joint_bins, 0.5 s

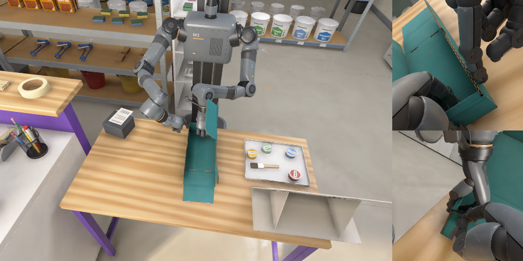R joints 49 32 -32 76 90 -95 -51, 573 -103 866, -24 -2 -97, -8 100 0, 0, tips 35 78 94, 29 103 123, 6 40 65, -13 38 59. L joints 32 13 -41 100 16 -103 59, 529 16 826, -31 -4 -95, -94 -14 32, 6, tips 16 -39 122, 25 -60 123, 6 -62 124, -14 -63 120. Torso joints 612. Base. Camera 1391 76 1752, -68 -6 -73, -13 99 3

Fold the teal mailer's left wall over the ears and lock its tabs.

111 142 147 152 139 133 124 0 128 128 128 129 135 125 128 128 128 128 128 128 128 128 128 128 128 128 128 0 128 128 128 128 128 128 128 128 128 128 128 128 128 128 128 128
